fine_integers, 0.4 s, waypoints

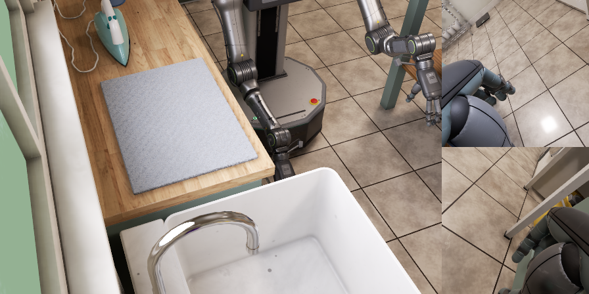R 692 -240 312, 3 -10 -99, 100 -4 3, 24, tips 18 27 148, 18 85 149, 8 52 88, -12 48 79, -25 47 71. L 729 267 635, 0 0 -100, -100 0 0, 114, tips 18 13 147, 25 -124 148, 5 -124 149, -15 -125 145, -33 -123 122. Camera 1721 -848 1879, -64 21 -73, 34 94 -3
69183,-23972,31201,22041,21072,-738,2387,1771,2667,14796,1773,8512,14935,762,5157,8812,-1162,4800,7865,-2466,4650,7140,72852,26659,63529,22204,-22207,-28,11420,1790,1259,14701,2509,-12407,14843,479,-12448,14911,-1494,-12533,14464,-3344,-12295,12239

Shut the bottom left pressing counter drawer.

69160,-31757,31206,22920,19223,-1400,2396,1764,2678,14796,1740,8455,14931,755,5160,8826,-1175,4798,7760,-2566,4650,7140,72795,26635,63547,22218,-22214,-30,11420,1789,1258,14702,2510,-12407,14843,479,-12447,14911,-1495,-12533,14464,-3344,-12294,12240
